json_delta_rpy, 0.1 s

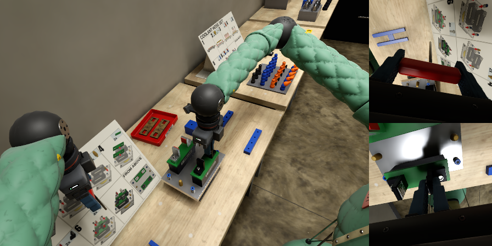R 599 24 176, 0 1 -100, -1 -100 -1, 10. L 755 349 279, 0 -1 -100, 91 -42 1, 83. Base. Camera 376 408 738, 45 -56 -70, -83 -54 -11

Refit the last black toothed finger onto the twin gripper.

{"right": {"grip": 0.25}, "left": {"grip": 0.55}}
